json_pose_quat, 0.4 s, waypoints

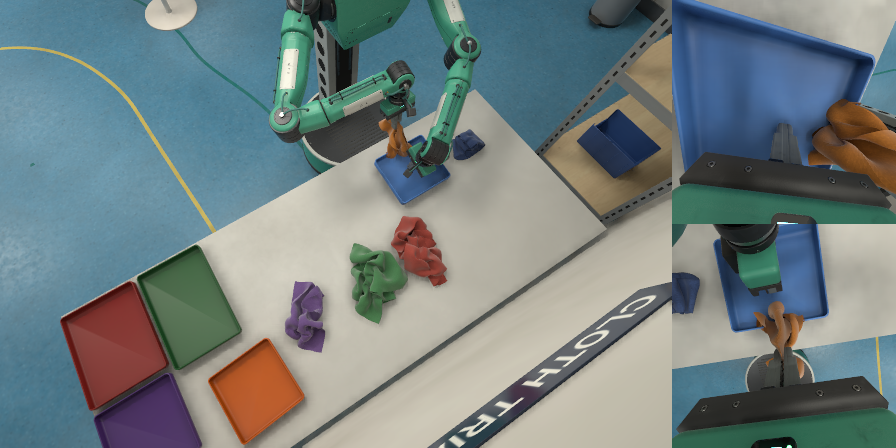R 502 -142 940, 13 0 -99, 0 -100 0, 2. L 620 -132 812, -34 0 -94, -94 0 34, 0. Base. Camera 1061 -718 2015, -31 17 -94, 53 85 -1
{"right": {"position": [0.502, -0.142, 0.940], "rotation": [0.000, 0.998, 0.001, 0.066], "gripper": 0.002}, "left": {"position": [0.620, -0.132, 0.812], "rotation": [0.122, 0.698, -0.695, -0.120], "gripper": 0.000}, "base": [0.000, 0.000, 0.000]}

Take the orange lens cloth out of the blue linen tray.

{"right": {"position": [0.503, -0.141, 0.949], "rotation": [-0.001, 0.997, 0.001, 0.072], "gripper": 0.001}, "left": {"position": [0.618, -0.131, 0.796], "rotation": [0.121, 0.698, -0.696, -0.119]}}
